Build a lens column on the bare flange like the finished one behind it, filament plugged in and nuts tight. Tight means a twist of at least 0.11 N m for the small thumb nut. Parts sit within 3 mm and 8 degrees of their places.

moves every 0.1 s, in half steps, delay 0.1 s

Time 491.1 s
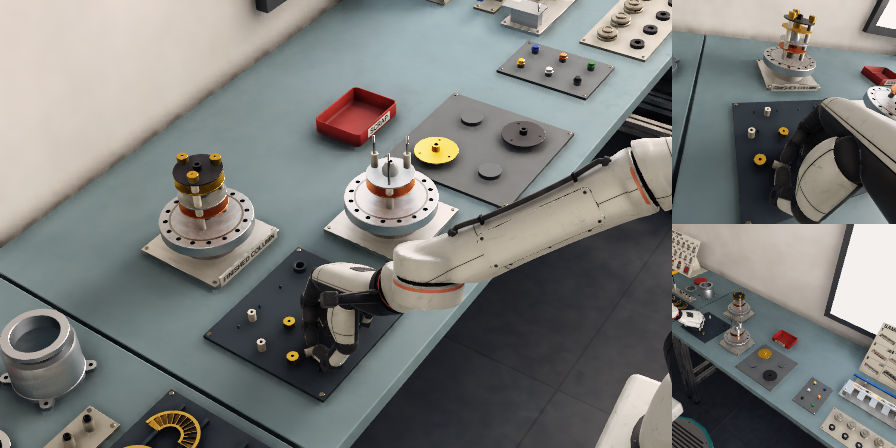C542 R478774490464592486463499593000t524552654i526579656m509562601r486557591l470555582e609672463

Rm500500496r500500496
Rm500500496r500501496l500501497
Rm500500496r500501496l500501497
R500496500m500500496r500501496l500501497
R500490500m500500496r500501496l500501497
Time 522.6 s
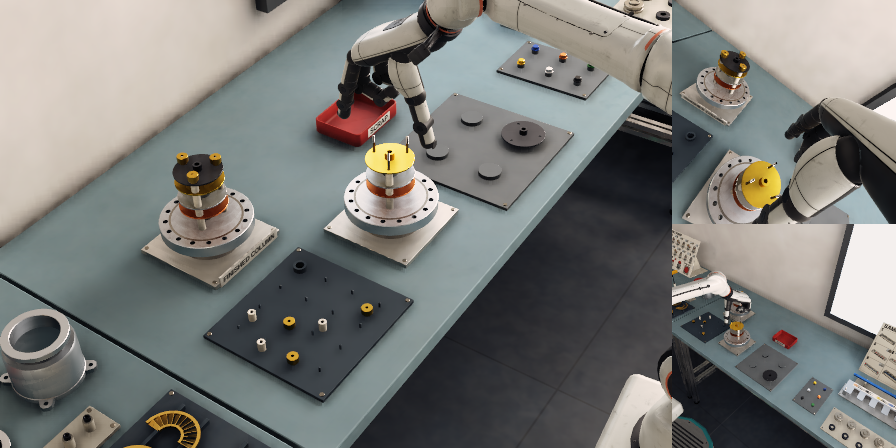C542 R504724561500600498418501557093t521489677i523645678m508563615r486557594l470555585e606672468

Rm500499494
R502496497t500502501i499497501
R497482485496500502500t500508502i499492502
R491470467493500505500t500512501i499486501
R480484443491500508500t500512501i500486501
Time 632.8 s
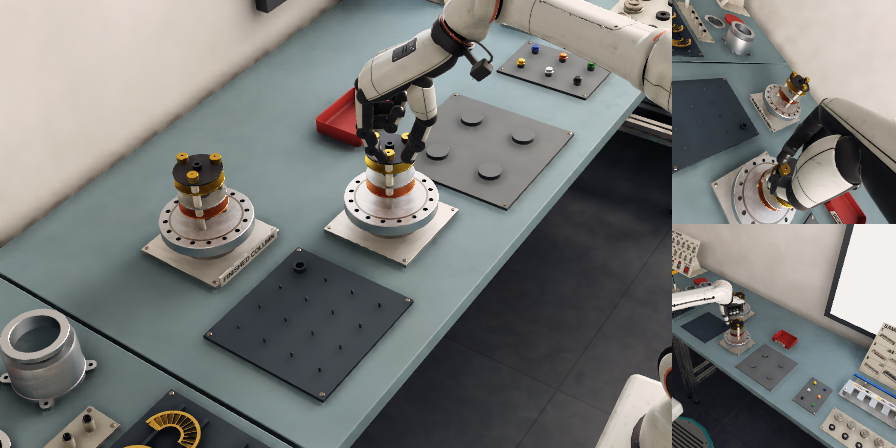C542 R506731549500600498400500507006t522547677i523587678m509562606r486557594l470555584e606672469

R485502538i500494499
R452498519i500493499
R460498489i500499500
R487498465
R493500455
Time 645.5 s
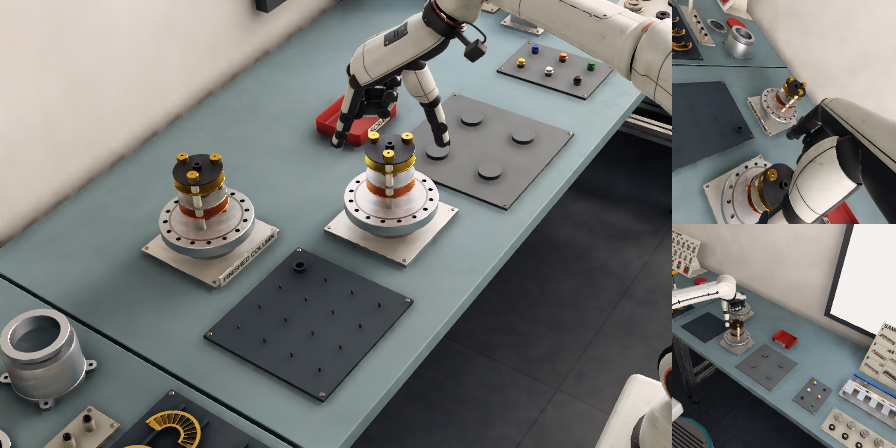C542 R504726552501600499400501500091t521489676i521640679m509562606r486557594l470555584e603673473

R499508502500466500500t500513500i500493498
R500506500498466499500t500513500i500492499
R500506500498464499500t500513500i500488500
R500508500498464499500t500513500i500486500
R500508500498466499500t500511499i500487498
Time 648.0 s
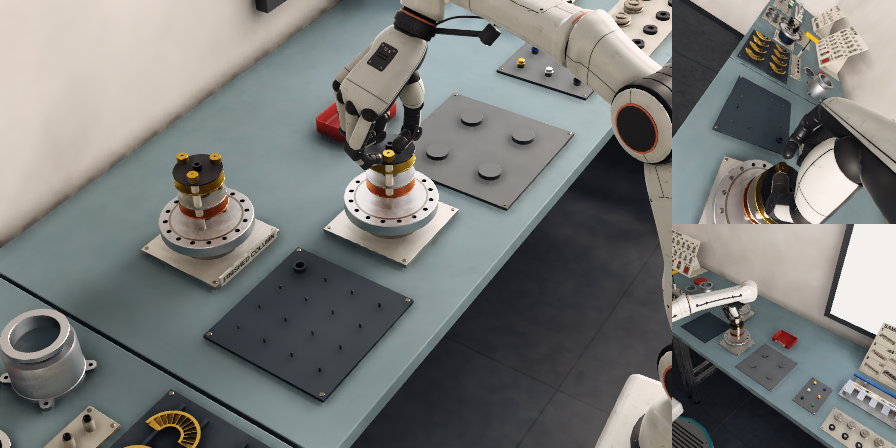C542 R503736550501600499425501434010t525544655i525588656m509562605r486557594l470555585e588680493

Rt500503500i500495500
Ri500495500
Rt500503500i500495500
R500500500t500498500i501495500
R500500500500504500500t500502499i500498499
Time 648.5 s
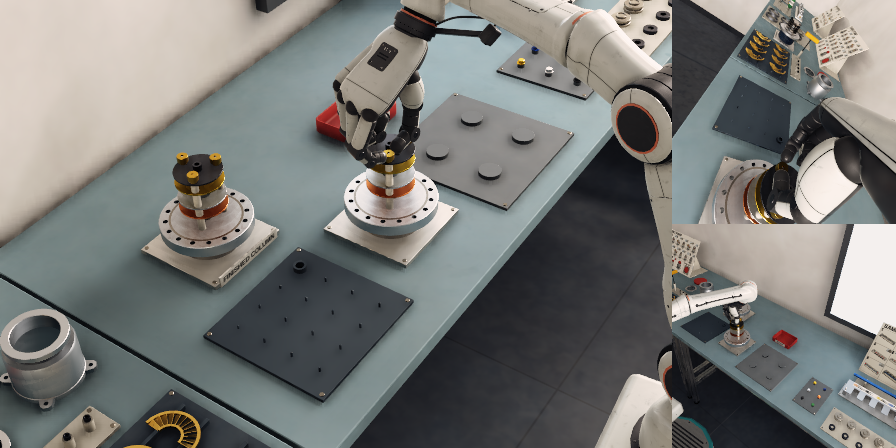C542 R503736550501600499425500434004t525547655i526582657m509562605r486557594l470555585e588680493

R502500501500532500500t501511495i502491494m500500497r500500497l500501497
R503500502500566500500t502519491i503485490m500499495r500500496l501500496
R504500500502580501500t502521490i503483490r500500496l501501496
R504500500502582501500t503522491i503481490m500500495r500500496l501501496
R504500500503576502500m500500496r500500496
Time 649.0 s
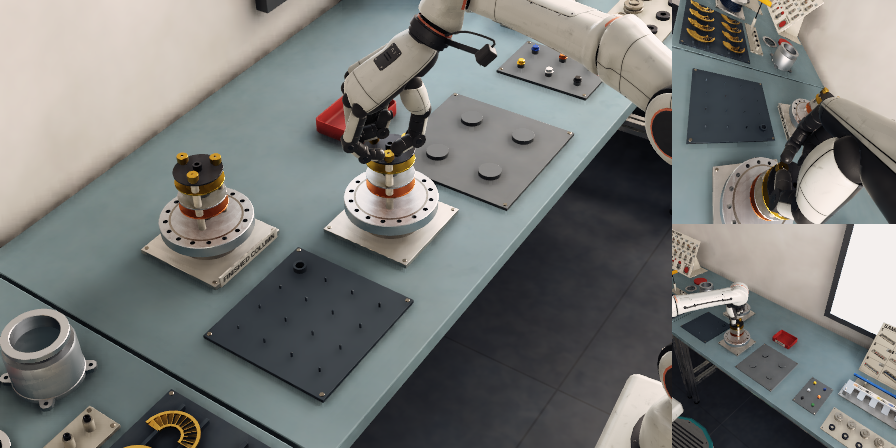C542 R503736552502600498403502475001t522548654i526580656m509561600r486557590l470556580e595676484

R505502498503570502500t506521490m500500496r500500496l500501497
R504502498503566502500i501481489m500500496r500501496l500501497
R504502498503562502500m500500496r500501496l500501497
R505502498504558500500m500500496r499501496l500501497
R505502498503558499500t508521490m500501496r499501497l500501497
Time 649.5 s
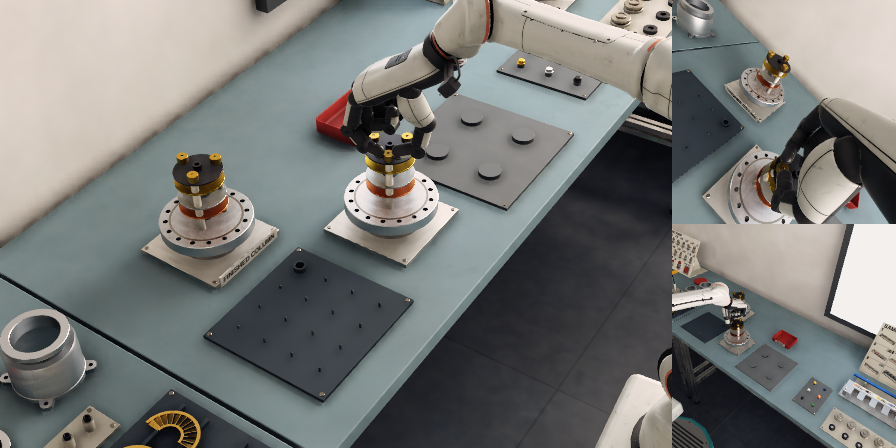C542 R504736554500600497407501538001t521549654i526580657m509562593r486558583l470558575e606672468

R504504498501556498500
R504504498503556499500m500502498r500502498
R504504498503552499500
R504502498503536499500
Rt509521489r499502499
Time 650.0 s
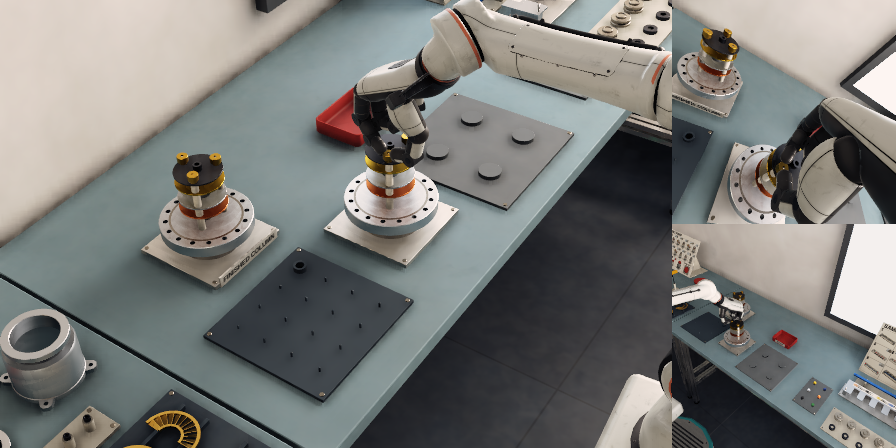C542 R506736554499600498437500577002t521549654i526580657m509564589r486560580l469559573e611672463

hold
hold
Rt505512495i502489494
R502502497t500501500i500499500r500499500
Rt500499500i500501500
R504504498498498499500t500498500i500502500
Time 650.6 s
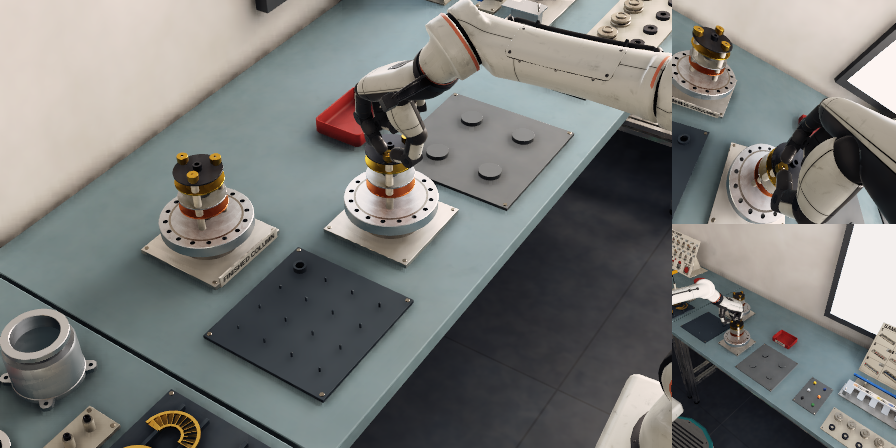C542 R506736554499600499439500579002t521549654i526581657m509564589r485561580l469559573e611672462

R504504498498478499500t500497500i500502500
R503504499500456500500t500497500i500502500
R502502501500446500500t501493500i499508499m500499505r500499502l501498503
R502500501499444502500t503495500i499509499m500498510r500498509l500499505
R502498501499442502500t503498500m500497511l500499504
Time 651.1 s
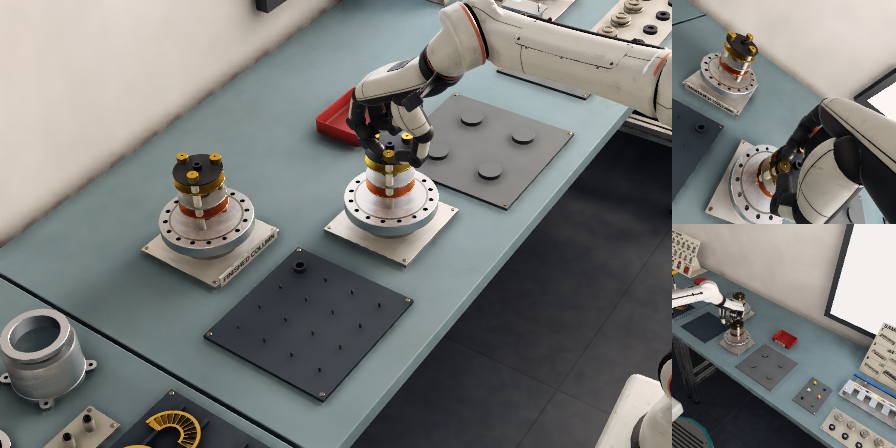C542 R505737554501600499420501560010t521544654i525587657m509564590r486560580l469558573e610672463

R499496502499442502500i499501500m499500508r500499504l501498507
R496498502499440502500i500499500m499500506r500500503
R497498501498438503500t501500500r500500503l501499505
R499498502497432501500i500499500r500500503
R499498502497426501500m500501501r500500503l500500502
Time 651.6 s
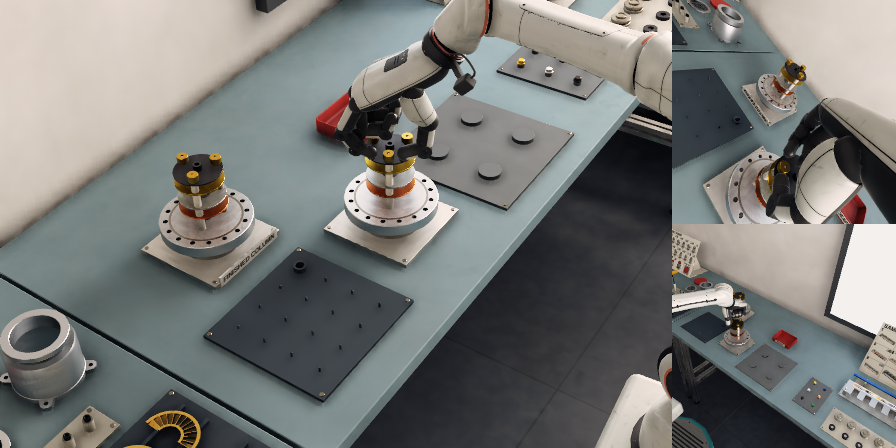C542 R504737553501600500400501508014t524542654i524593656m508561604r486558590l470555583e604673471

R497498501497424501500
R498498499497420498500r500499502
R499498497497420498500t500502500i500497500m500500501
R497498498496448500500t500504500i501495500
Rt500504500
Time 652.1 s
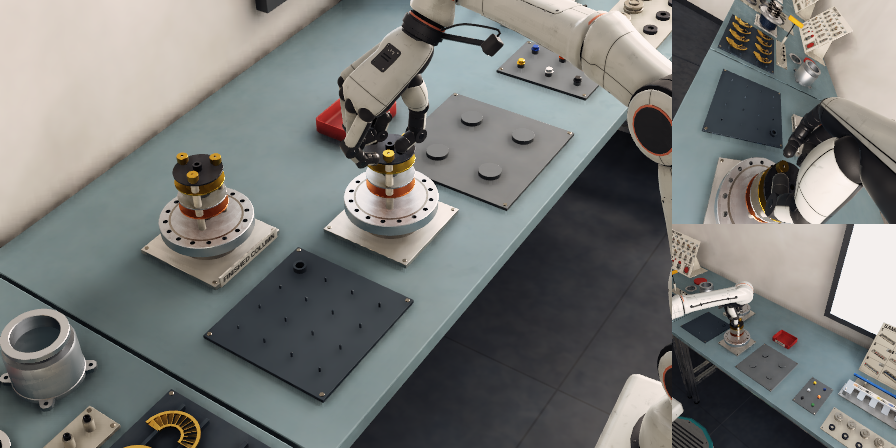C542 R503736551501600501420501440013t525542654i524592657m509562605r486557594l469555585e590679490

Rt499503500i501495500
Rt499502500i500495500
Rt499502500i500495500
Rt499503500i500495500
R502500501t500499500i501495500
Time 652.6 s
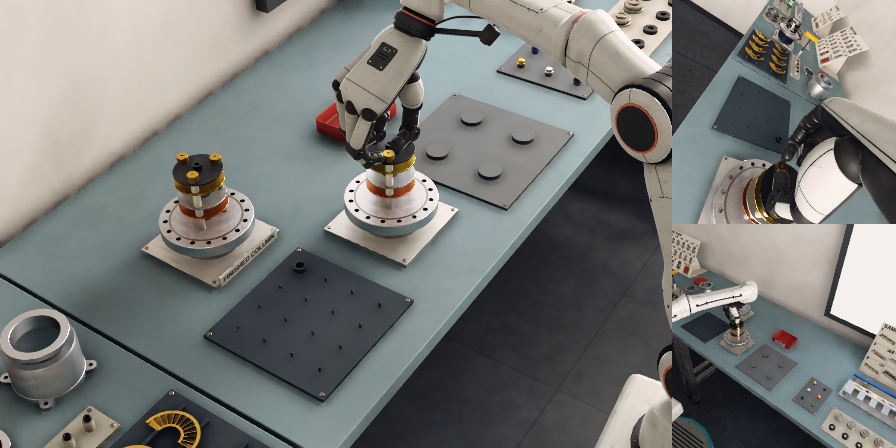C542 R502736550501600499425500434005t525546655i525584657m509561605r486557594l469555585e588681494

R502502501500506500500i501495500
R504502500500536500500t500504499i500496498r500500499
R506502501500568500500t501512495i502490493m500500496r500501496l501501497
R506500501502580501500t502520491i503483489r500500496l501501496
R506498501503582502500t504520491i504482489m500500495r500500496l501501496
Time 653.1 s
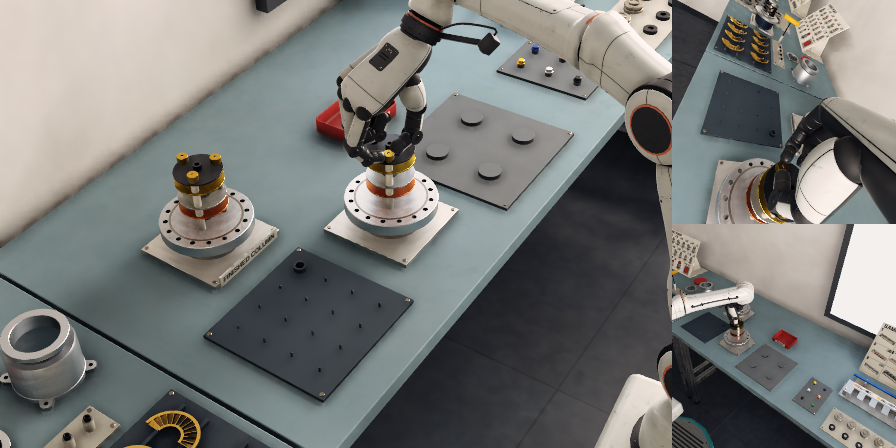C542 R502736551502600498414501448002t524547654i526581657m509562605r486557593l469555584e593677487

R507498499503576502500t505521491i504481490m500500495r500500496l501501496
R506498497502570504500r500501496
R506500497503568502500t508520490m500500496r500501496l500501497
R506500497503562502500t509520490m500500496r500501496l500501497
R505502496504558500500
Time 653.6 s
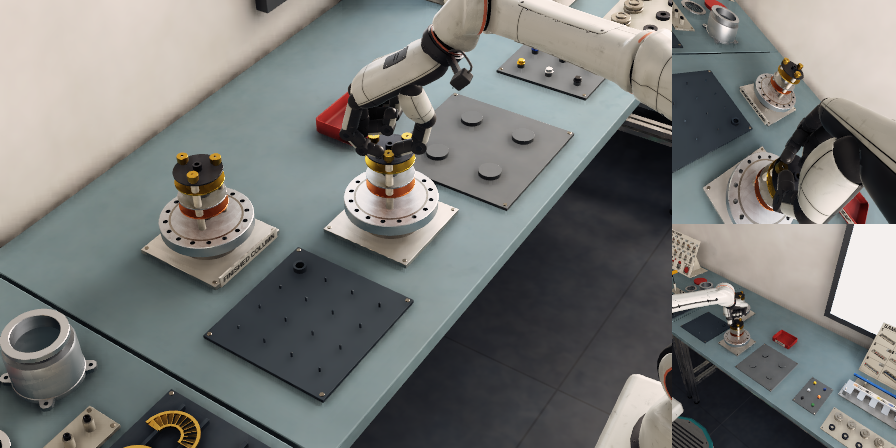C542 R504736554501600497403502523000t518549654i526580656m509562597r486558586l470558577e604672470

R504502493503556499500t510520490m500500496r500501496l500501497
R503502490503556499500
R503502490502558501500m500501497r499502498l500501497
R500502491502554501500
R500502491503534499500t511520490m500502498r499502499
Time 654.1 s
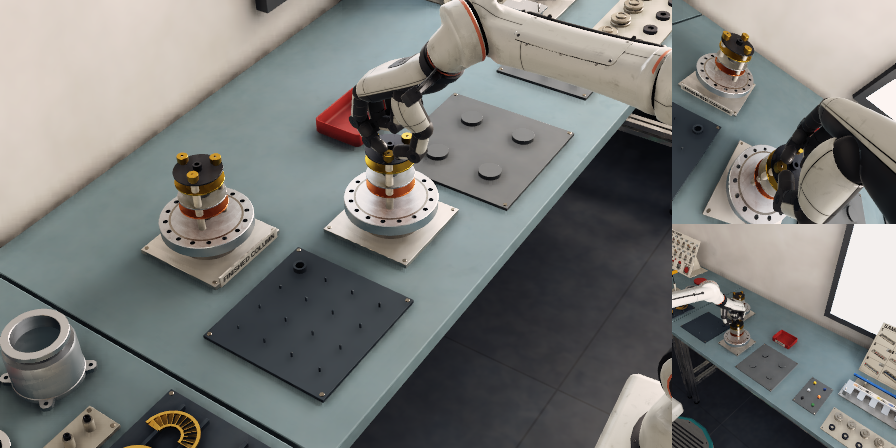C542 R506736555499600497428501569000t518550654i526580656m509562591r486559581l469559573e610672463

hold
Rt514520489i504482489r500501499
hold
Rt511516492i503486492
R499502493t504505498i501495498
Rt500499500i500501500
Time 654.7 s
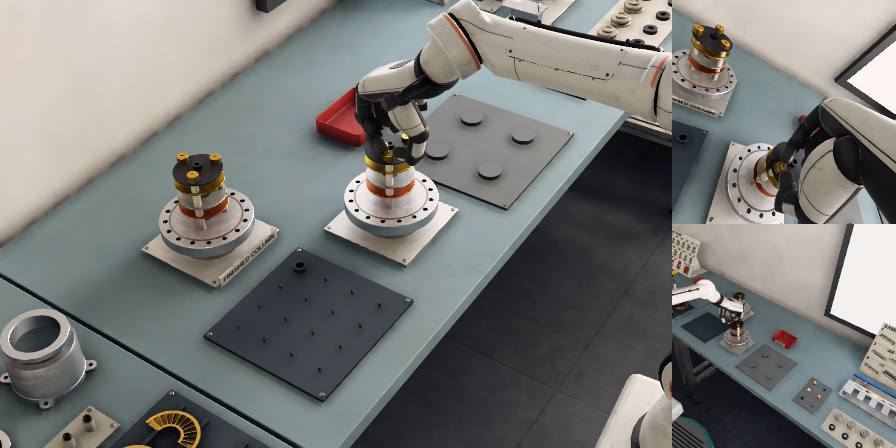C542 R506736555499600499438500578001t517550654i526580656m509564589r486561579l469560572e611672462

Rt500498500
R501502494500498500500t500497500i500502500
R502502497500478500500t500497500i500502500
R501502498498456499500t501495500i499506499m500499503r500499502l500499502
R502500501497446501500t504493500i498509499m500499508l501496504
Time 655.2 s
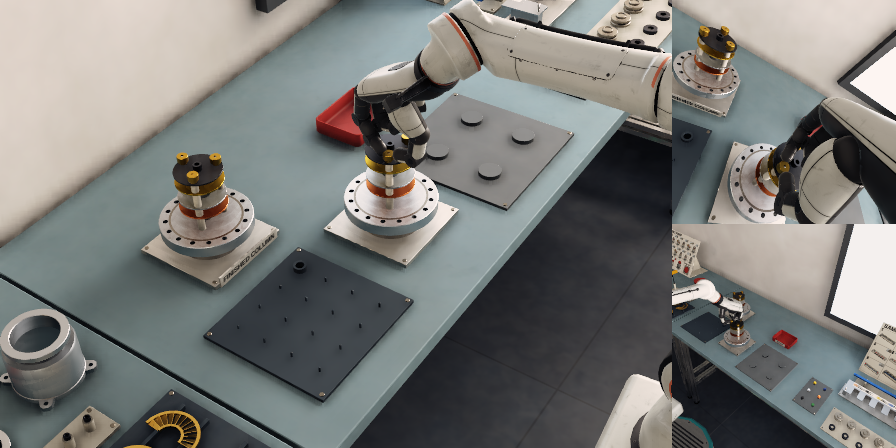C542 R506736554500600499433500574005t517547654i526584657m509564589r486561579l469560572e611672462

R502498501499444502500t506496501i499509500m500499508r500497508l500499506
R501496503501442503500i499503500m500500509r500498506l502497506
R499498502501442503500t503500500m500499508l501499508
R498498503499442502500t502500500i500498500m500499506r500500503
R497498501497438501500m500500503r500500503l500500503
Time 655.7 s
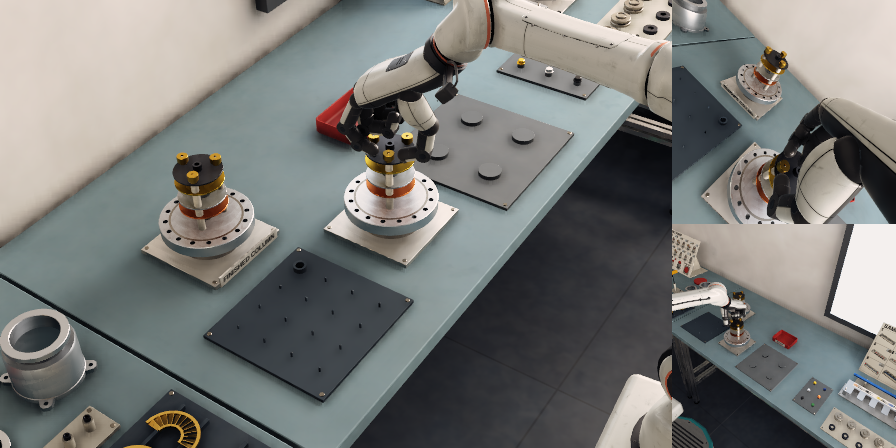C542 R504737553501600500405501531014t523542655i524592656m509562602r486558587l470555581e607672467

R497498501497432501500m500500502r500500503l501500502
R497500501497428501500r500500503
R498498499497422501500r500500503
R498498496496416500500
R498498496497420498500t500503500i500497500
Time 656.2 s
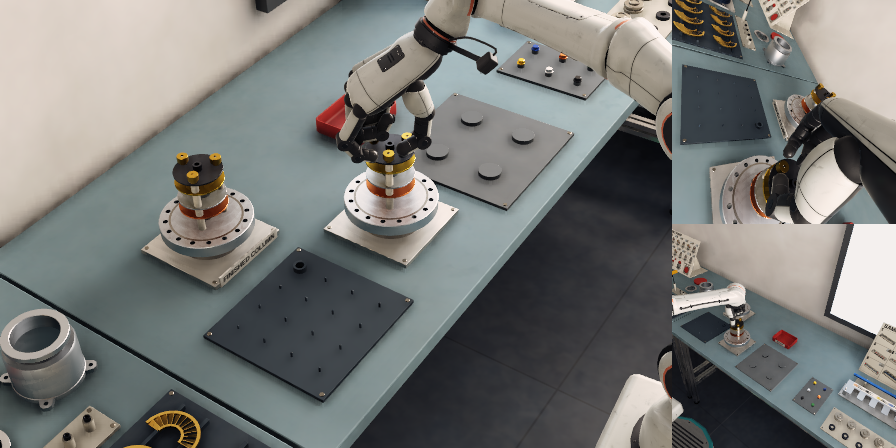C542 R503737552501600500406501467014t524541655i524592656m509561605r486558592l470555585e596675482

R498498499497450498500t500505500i500495500
Rr500499501
R501500498t499503500i501495500
Rt500502500i501495500
Rt500503500i501495500
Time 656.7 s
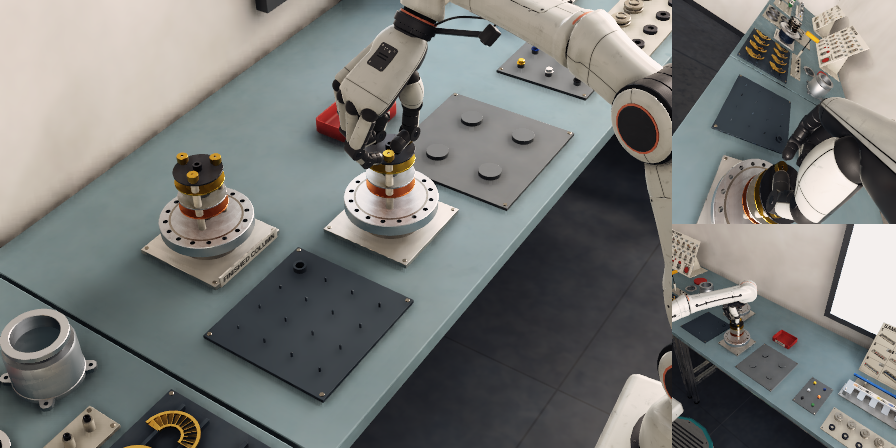C542 R502736550501600500425501434007t525546655i525587657m509561605r486557594l470555585e588680493

R501498498t500498500i500495500
Ri500495500
R501500498500506500500t500504498i500497498r500500499
R502500501500536500500t501513495i502490494m500500496r500501497l500501497
R503500502500568500500t502520491i503484490m500499495r500500496l501500496
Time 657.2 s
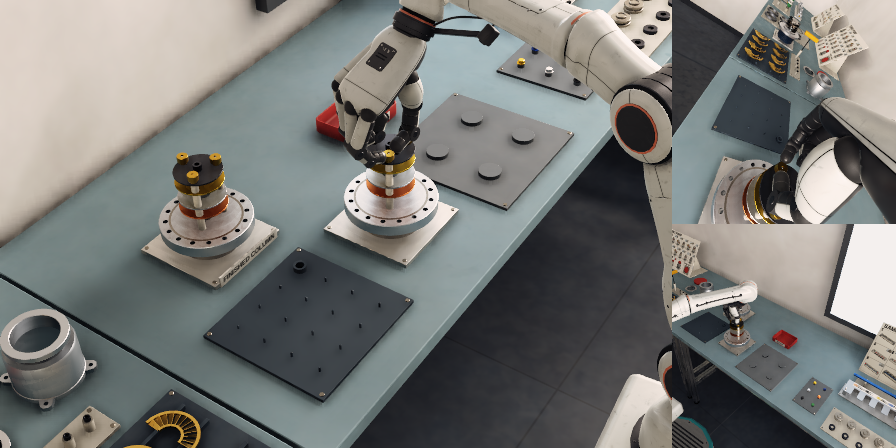C542 R502736550502600499424501435004t524546655i526580657m509561605r486557594l470555585e588680493

R506500501502584501500t503521491i504483490m500500495r500500496l501501496
R507500499503584502500t505522490i504482490m500500495r500500496l501501496
R507500499503576502500m500500495r500500496l501501496
R507500499503572502500m500500496r500501496l500501497
R505500498503566502500t510521490m500500496r500501496l500501497
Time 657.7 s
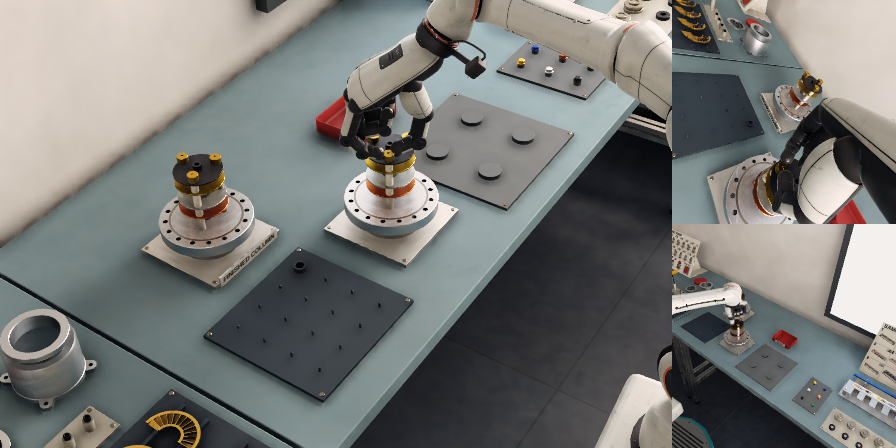C542 R503736553502600497400502499001t518549654i526580656m509561597r486557587l470557578e601673475

R505502496503560502500m500500496r499501496l500501497
R506502494503558502500m500501496r499501496l500501497
R505504491503558499500
R503504490503556499500t512521489m500502498r500502498l500501498
R501504489503556499500
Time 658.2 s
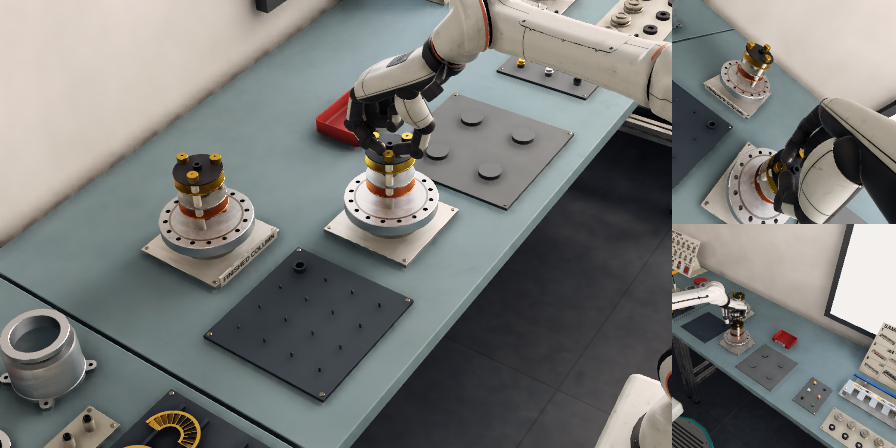C542 R505736555500600497416501554000t517550654i526579656m509562591r486558581l469559574e609672465

R500504488503552499500
R499502490503530499500t510519490m500500499r499502499
hold
R499504490
R499504490498502499500
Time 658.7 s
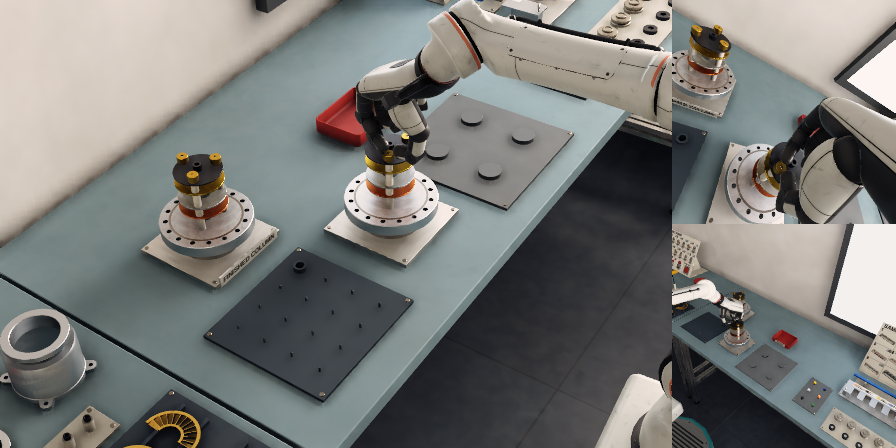C542 R507736555499600499438500579000t515551654i526579655m510564589r485561580l469560572e611672463

hold
hold
Rt508514493i502487493
Rt503504498i501496498
Rt500499500i500501500
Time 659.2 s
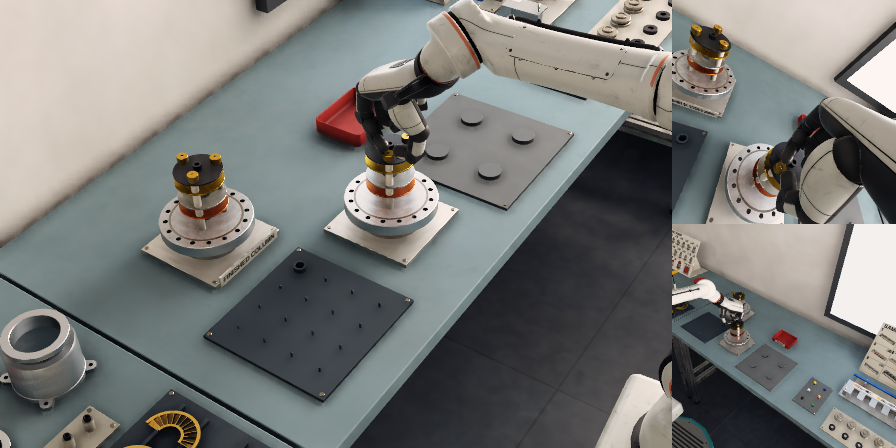C542 R507736555499600499439500579000t515551654i526579655m510564589r485561580l469560572e611672463

R499502490500500500500t500498500i500501500
R498488495500494500500t501497500i500501500
R500470500500486500500t501497500i500501500
R505466507500476500500t502494500i499506499m500499503r500499502l500499502
R512472516500468500500t505493500i499509500m500499508r501496505l501497504
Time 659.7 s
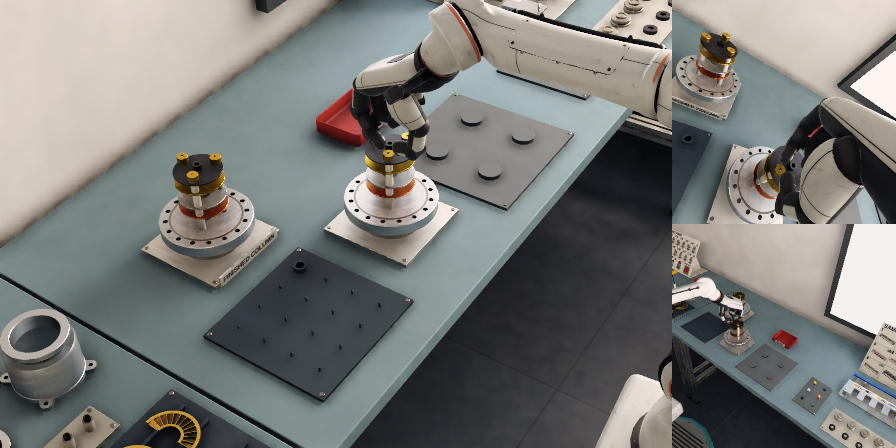C542 R506732554499600499433500574004t516548654i526582656m510563589r485561580l469560572e611672462

R517484526500466500500t506495501m500499508r500497509l501497508
R523494532500466500500t505498501i499504501m499500509r500500506l500499505
R523500532497466501500t504500501m499500508r500500504l500500503
R521502532499466502500t502500500m500500506r500500503l501500502
R519510527500466500500m500500503r500500503l501500502
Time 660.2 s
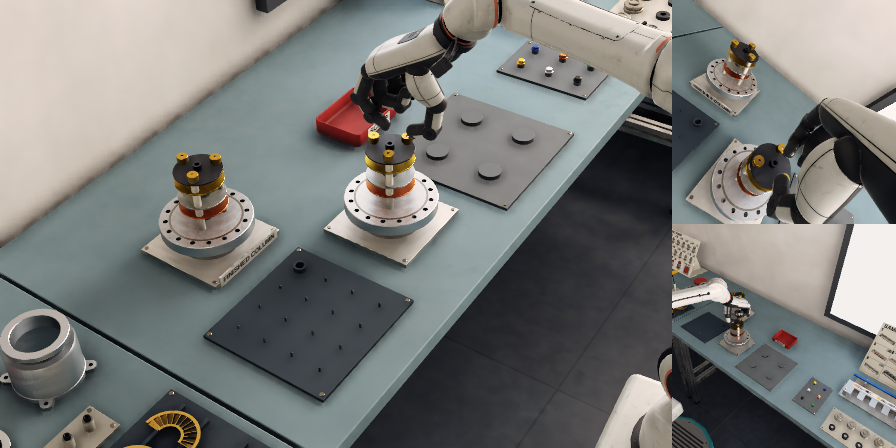C542 R510730561500600498413501549014t523542655i524592656m509562603r486558589l469557580e608672466

R514520520500466500500m500500502r500500503l501500502
R508528509499476502500t501500500r500500503l500500502
R505530503500488500500t501503500i501497500r500499502l501499503
R503518499500494500500t501505500i501495500
Rt500504500
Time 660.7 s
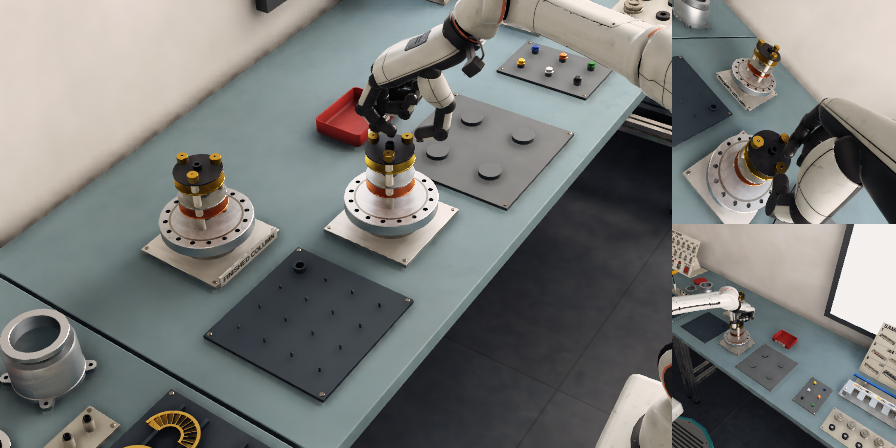C542 R511736565500600499404501528011t524543655i525590657m509562605r486557593l470556584e605673472

R503500499t500503500i500495500
Ri500495500
Rt500502500i501495500
R501500498t500498500i501495500
Ri501495500
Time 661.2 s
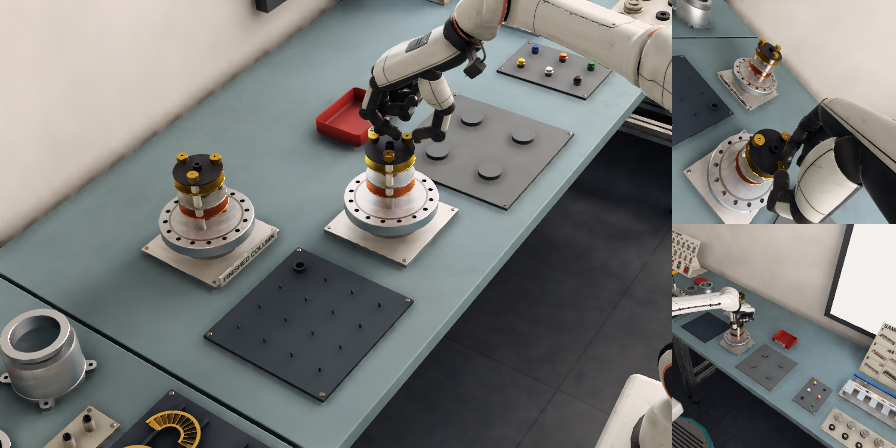C542 R512736565500600498404500528004t525547655i526583657m509562605r486557594l470555585e604673472

R502502497500504500500t500503498i500497498l500500499
R502502497500524500500t501513495i502490494m500500496r500501497l500501497
R504502498500544500500t502520492i503483490r500500496l501500496
R504500498500554500500t503520491i504482489m500500495r500500496l501501496
R502502497501556498500t503520491i503481489m500500495r500500496l501501496
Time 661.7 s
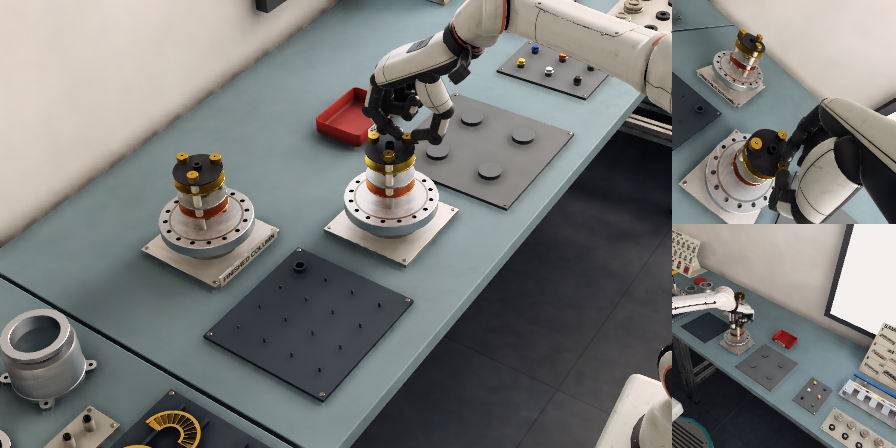C542 R512737565500600498412501548001t523549653i526581656m509562601r486557590l470556581e606672469

R502502497503558499500t504520491r500500496l501501497
R502502497503556499500m500500496r500501496l500501497
R498504495501556498500i499481489m500500496r500501496l500501497
R498504495501558498500
R500502496501560498500t507520491m500500496r499501496l500501497
